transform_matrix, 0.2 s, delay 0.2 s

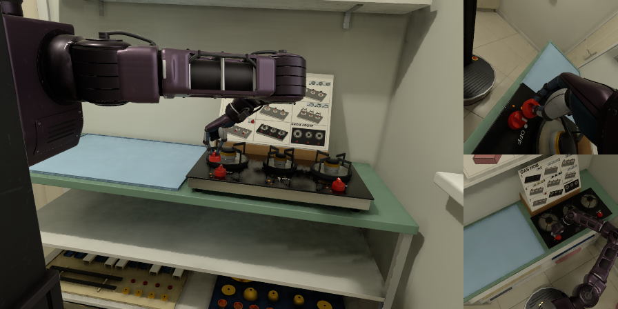R 436 -275 133, 1 1 -100, 5 100 1, 5, tips 12 30 104, 19 47 105, 4 47 105, -8 35 47, -18 35 42. Base. Camera -394 -438 417, 94 13 -33, 15 -99 6
matrix: -0.999 0.049 0.007 0.436 0.049 0.999 0.007 -0.275 -0.007 0.007 -1.000 0.133; gripper: 0.005; thumb: 0.012 0.030 0.104; index: 0.019 0.047 0.105; middle: 0.004 0.047 0.105; ring: -0.008 0.035 0.047; little: -0.018 0.035 0.042
base: 0.000 0.000 0.000

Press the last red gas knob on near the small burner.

matrix: -1.000 0.023 0.002 0.433 0.023 1.000 0.000 -0.285 -0.002 0.000 -1.000 0.132; gripper: 0.000; thumb: 0.012 0.047 0.097; index: 0.018 0.038 0.102; middle: 0.004 0.038 0.100; ring: -0.009 0.036 0.047
